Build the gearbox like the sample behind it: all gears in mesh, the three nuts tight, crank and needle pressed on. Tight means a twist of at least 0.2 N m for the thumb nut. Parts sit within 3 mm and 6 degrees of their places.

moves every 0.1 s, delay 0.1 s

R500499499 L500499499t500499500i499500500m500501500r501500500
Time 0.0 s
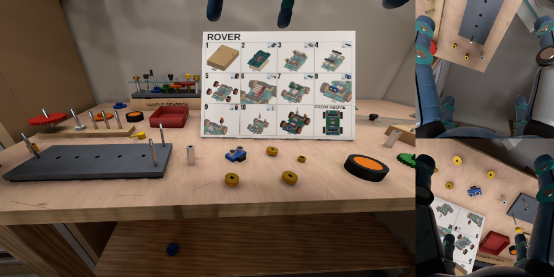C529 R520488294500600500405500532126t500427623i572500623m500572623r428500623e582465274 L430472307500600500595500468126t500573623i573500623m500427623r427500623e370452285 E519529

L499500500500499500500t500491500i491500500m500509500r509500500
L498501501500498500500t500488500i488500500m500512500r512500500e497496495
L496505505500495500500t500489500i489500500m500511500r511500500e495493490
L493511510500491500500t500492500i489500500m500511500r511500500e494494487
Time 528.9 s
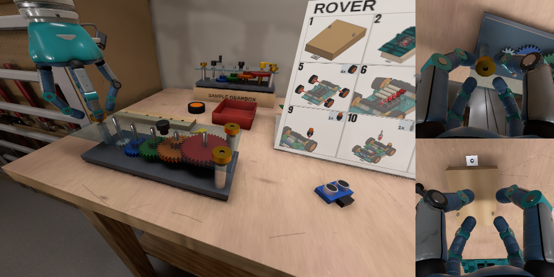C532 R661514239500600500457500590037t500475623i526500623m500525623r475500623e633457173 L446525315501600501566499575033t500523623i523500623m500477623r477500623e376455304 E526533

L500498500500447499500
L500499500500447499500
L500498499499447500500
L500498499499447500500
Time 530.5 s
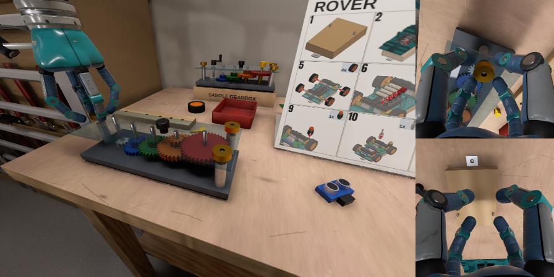C532 R661513239500600500457500590037t500475623i526500623m500525623r475500623e633456173 L446527316501600501424500565033t500523623i523500623m500477623r477500623e376455304 E526533

Lt500495500i495500500m500504500r504500500
hold
Lt500495500i495500500m500504500r505500500
Lt500495500i495500500m500504500r505500500
Lt500495500i495500500m500499500r505500500
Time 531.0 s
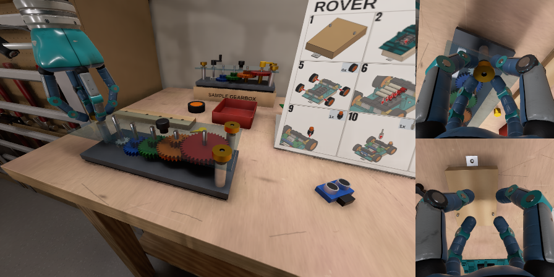C532 R661513239500600500457500590037t500475623i526500623m500525623r475500623e633456173 L446527316501600501424500565025t500518623i518500623m500479623r480500623e376455304 E526533

Lt500495500i495500500m500499500r499500500
Lt500497498i495500497m500507497r506500497
Lt500493495i488500493m500515493r514500493
Lt500489493i483500490m500520491r519500490
Lt500492496i487500494m500515494r515500493
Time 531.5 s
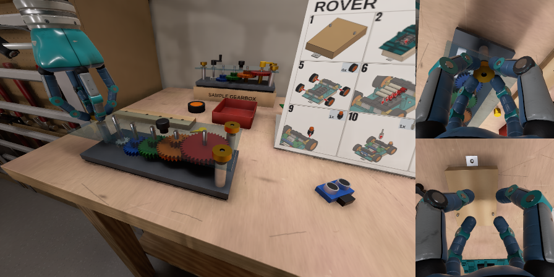C532 R661513239500600500457500590037t500475623i526500623m500525623r475500623e633457173 L446527316501600501424500565021t500515622i516500623m500481622r482500623e376455304 E526533

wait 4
L500498499500505500500
L500498499500516501500
L500498499500528501500
L500497499500538500500
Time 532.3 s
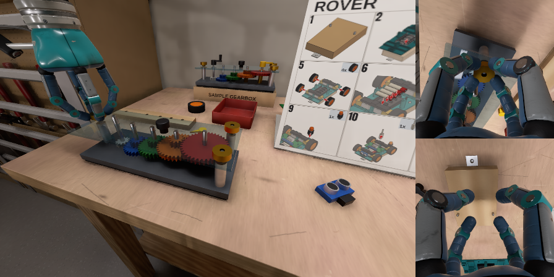C532 R661513239500600500457500590037t500475623i526500623m500525623r475500623e633456173 L446527316501600500431500572021t500515622i515500623m500481623r482500623e376456304 E526533

L500498498501543500500
L500498498501545500500t500490495i486499492m499516492r517499492
L500498497500546501500t500489494i484499491m499517491r518499491
L499498497500546501500t500488493i482499489m499519490r520499489
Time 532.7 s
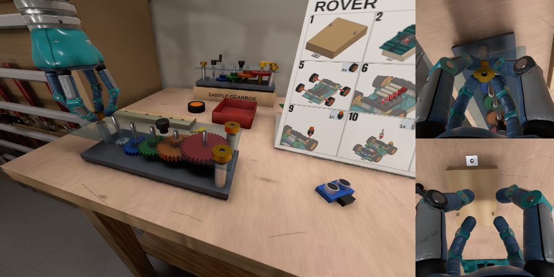C533 R662512239500600500457500590037t500475623i526500623m500525623r475500623e634455172 L447525315501600501485499599020t500515623i515500623m500482623r482500623e377454303 E526533

L499498498500547500500i482499490m499518491r520499490e500497500
L499498498500546500500t500487493m499517491e500496500
L499498498501546501500m499517491
L499498498501546501500
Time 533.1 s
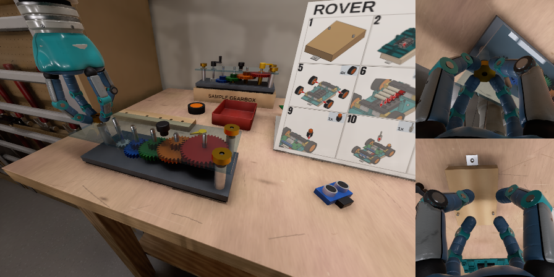C532 R661514239500600500457500590037t500475623i526500623m500525623r475500623e633457172 L446528316501600501552499585020t500516622i515500623m500483622r482500623e376457304 E526533

L498498498500546500500
L498498498500546500500
L498498498501546501500
L498498498501546501500
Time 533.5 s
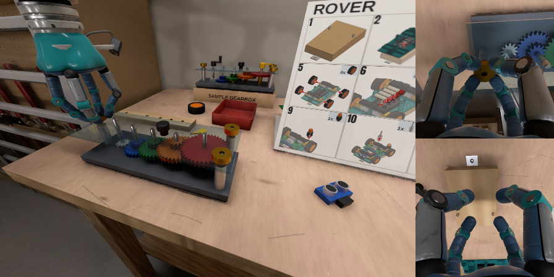C533 R663516240500600500457500590037t500475623i526500623m500525623r475500623e635458173 L449529315501600501595498533020t500515622i515500623m500483622r483500623e378458304 E526533

L498497499500546501500
L497497499500546501500
L497498499501545501500e500496498
L497497500501545500500
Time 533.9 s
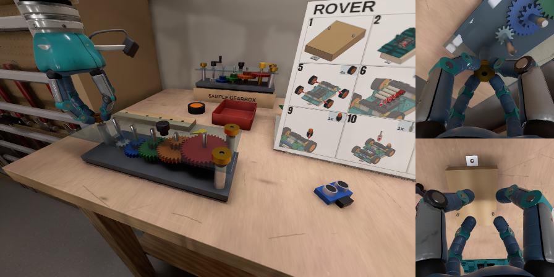C533 R663516240500600500457500590037t500475623i526500623m500525623r475500623e635458173 L449529315501600501593499464020t500515622i516500623m500483622r483500623e378459304 E526533

L497497500500546501500
L498497500501546501500
L498497500501546501500
L498496500501546500500
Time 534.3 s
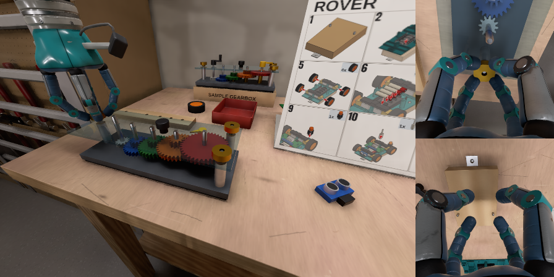C533 R663515240500600500457500590037t500475623i526500623m500525623r475500623e635458173 L448528315501600501550500413020t500515622i516500623m500483622r483500623e379457304 E526533

L498497500500546500500
L498497501501545501500
L498497501501546501500
L498497501501546500500e500496499
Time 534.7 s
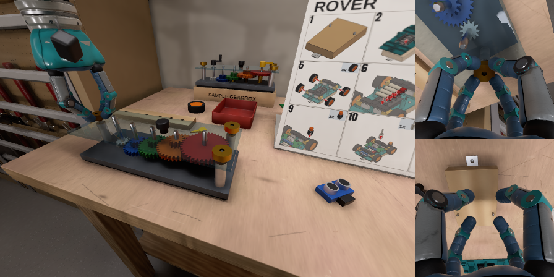C532 R661513239500600500457500590037t500475623i526500623m500525623r475500623e633456173 L446527315501600500483501401019t500515622i516500623m500482622r483500623e376456304 E526533

L499497501501545500500i481501489m499517492r518501490e500495499
L499497501501546501500
L499496501501541501500
L499497501501533500500
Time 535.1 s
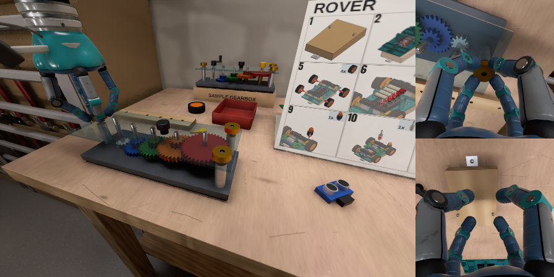C532 R661514239500600500457500590037t500475623i526500623m500525623r475500623e633457173 L446527315501600500424501435020t500515622i516500623m500482623r483500623e377456304 E526533

L499497501500522500500
hold
Lt500488494i481501489m499518491r519501490
L500497501501500500500
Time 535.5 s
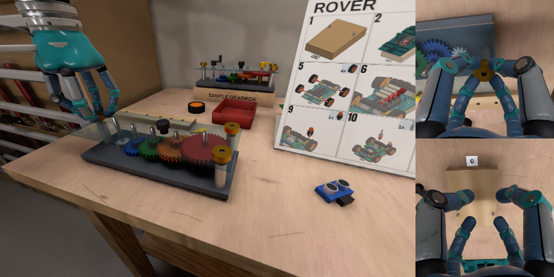C532 R661514239500600500457500590037t500475623i526500623m500525623r475500623e633457173 L446527316501600500407501464020t500515622i516500623m500482623r483500623e376456304 E526533

hold
hold
Lt500494497i490500495m500509496r510500496
Lt500500499i499500500m500501500r501500500
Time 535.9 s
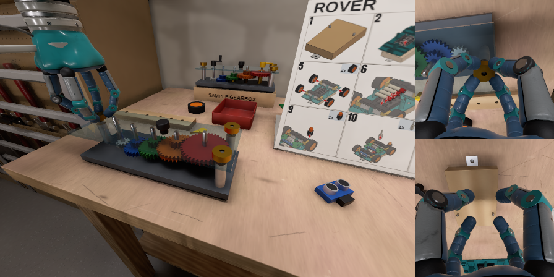C532 R661514239500600500457500590037t500475623i526500623m500525623r475500623e633457173 L446527316501600500406501465020t500515623i516500623m500482623r483500623e376456304 E526533

Lt500501500i501500500m500499500r499500500
Lt500502500i502500500m500497500r497500500
L499498500t500503500i503500499m500496499r496500499
Lt500505500i505500499m500496500r496500500
Lm500498500
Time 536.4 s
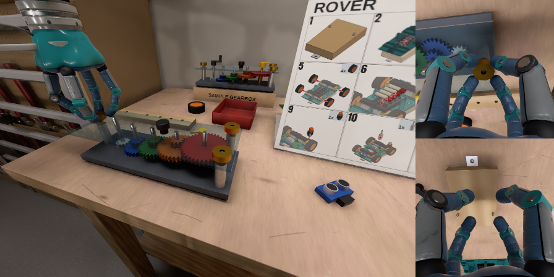C532 R661514239500600500457500590037t500475623i526500623m500525623r475500623e633457173 L446527316501600501406501465026t500518623i520500624m500479623r480500623e376456304 E526533

Lt500503500i503500500
Lr499500500
Lr499500500
L500497499
L500495499
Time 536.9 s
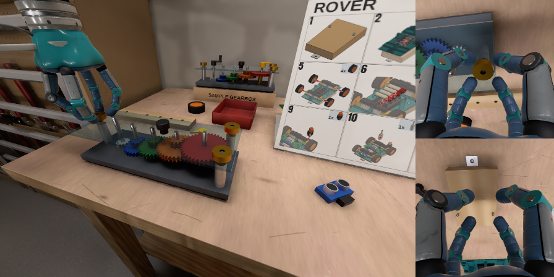C532 R661514239500600500457500590037t500475623i526500623m500525623r475500623e633457173 L446527316501600501407501464032t500523623i523500623m500477623r477500623e376456304 E526533

L500493500
L500493500
L500495500500493500500
L500497499500482500500
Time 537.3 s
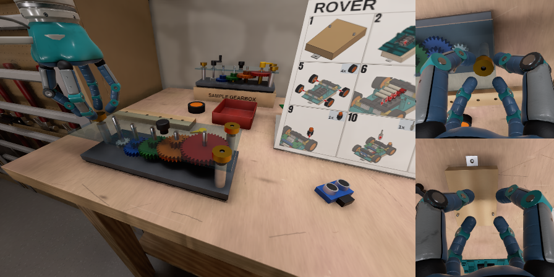C532 R661514239500600500457500590037t500475623i526500623m500525623r475500623e633457173 L446525316501600501407501463032t500523623i523500623m500477623r477500623e376455304 E526533

L500498499500469499500
L500499499500456499500
L500499500499449500500
L500499500499448500500
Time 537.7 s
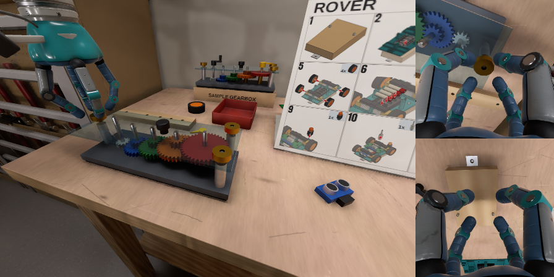C532 R661514239500600500457500590037t500475623i526500623m500525623r475500623e633457173 L446525316501600501439501421032t500523623i523500623m500477623r477500623e376455304 E526533

L500498500500447499500e500497499
L500498499500447499500e500496499
L500498499500447499500
L499499499499447500500
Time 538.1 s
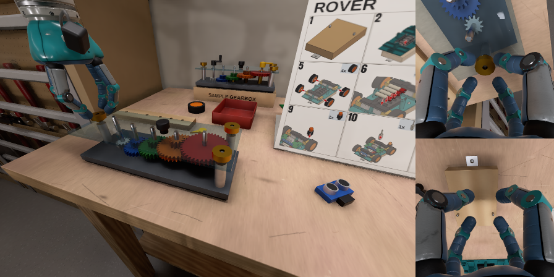C532 R661514239500600500457500590037t500475623i526500623m500525623r475500623e633457173 L446525316501600501513501401032t500523623i523500623m500477623r477500623e376455304 E526533

L499499500499447500500
L500498500500448499500
L500498499500448499500
L499498499500447500500
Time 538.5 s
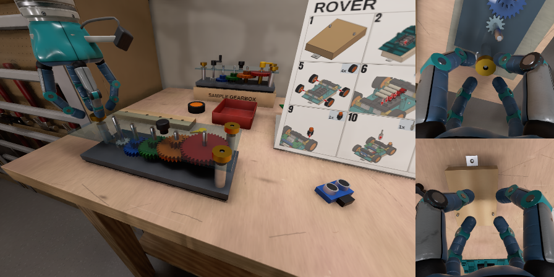C532 R661514239500600500457500590037t500475623i526500623m500525623r475500623e633457173 L446525316501600501580500440032t500523623i523500623m500477623r477500623e376455304 E526533

L499498499499447500500
L500498499500447499500e501497500
L500499500500447500500e501497501
L500499500500447500500
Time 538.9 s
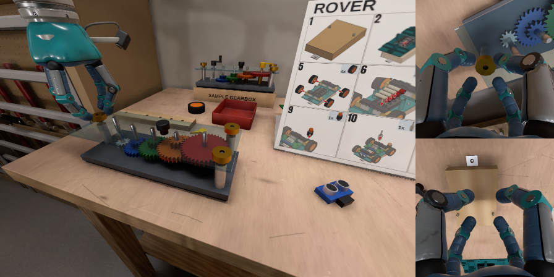C532 R661514239500600500457500590037t500475623i526500623m500525623r475500623e633457173 L446525316501600501599499515032t500523623i523500623m500477623r477500623e376455304 E526533

L500499499499447499500
L500498499500447499500
L499498499500447500500
L499498500499447500500
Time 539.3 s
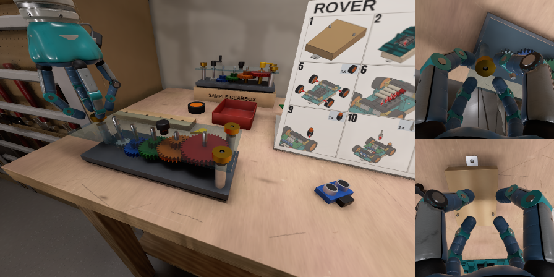C532 R661514239500600500457500590037t500475623i526500623m500525623r475500623e633457173 L446525316501600501558499581032t500523623i523500623m500477623r477500623e376455304 E526533

L500499500499447499500
L500499500500447500500
L499498500500447500500e501497500
L499497500500447499500
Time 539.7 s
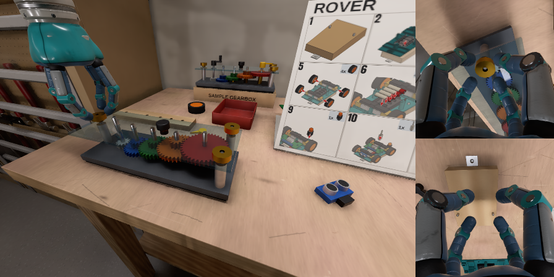C532 R661514239500600500457500590037t500475623i526500623m500525623r475500623e633457173 L446525316500600501482499598032t500523623i523500623m500477623r477500623e376456304 E526533

L500497499500453499500
L499499498499462500500
L499499499499475500500
L500498500500489500500
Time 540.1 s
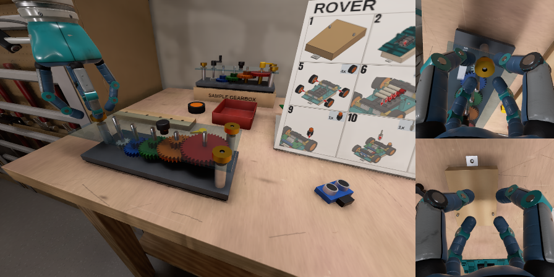C532 R661514239500600500457500590037t500475623i526500623m500525623r475500623e633457173 L446525316501600500427500568032t500523623i523500623m500477623r477500623e376455303 E526533

L500499499
L500502499
L500504499
L499504499
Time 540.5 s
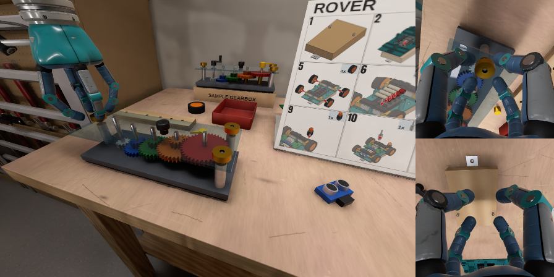C532 R661514239500600500457500590037t500475623i526500623m500525623r475500623e633457173 L446526316501600501424500565032t500523623i523500623m500477623r477500623e376455304 E526533

L499502499
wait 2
Lt500497500i497500500m500504500r504500500
Lt500496500i496500500r505500500
Lt500496500i496500500m500504500r505500500
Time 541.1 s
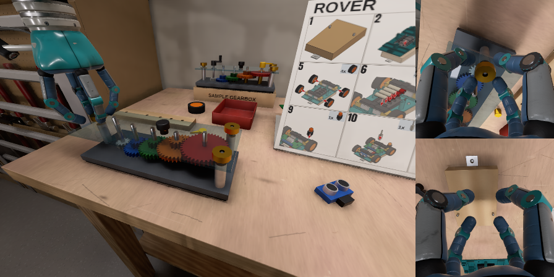C532 R661514239500600500457500590037t500475623i526500623m500525623r475500623e633457173 L446527315501600501424500565031t500522623i523500623m500478623r478500623e376456304 E526533

Lt500496500i496500500m500505500r505500500
Lt500496500i496500500m500501500r500500499
Lt500496500i495500500m500499500r500500499
Lt500496500i495500500
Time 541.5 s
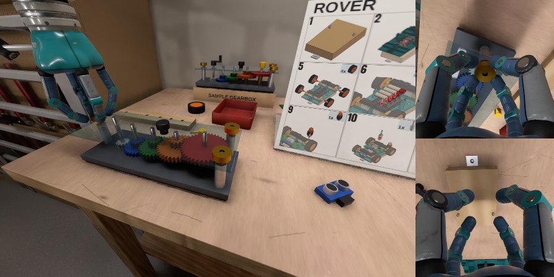C533 R663515240500600500457500590037t500475623i526500623m500525623r475500623e635458173 L448529315501600501424500564023t500517623i518500623m500481624r480500624e378457303 E526533

Lt500501500i495500500
Lt500499499i499500499m500503499r502500499
Lt500494497i492500496m500510496r510500496
L500499500t500489495i487500492m500516493r515500493
Li487500493
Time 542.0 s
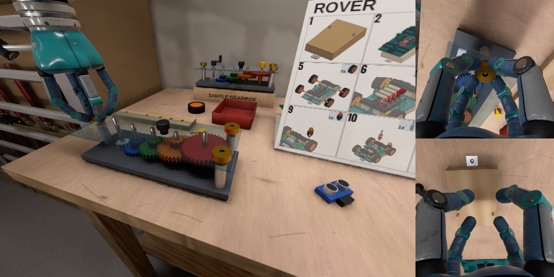C532 R661514239500600500457500590037t500475623i526500623m500525623r475500623e633457173 L446527315501600501424500565020t500515623i515500623m500481623r481500623e376456304 E526533

Lm500514494
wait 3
L500498500500502500500
L500498500500510500500
L501498500500521500500
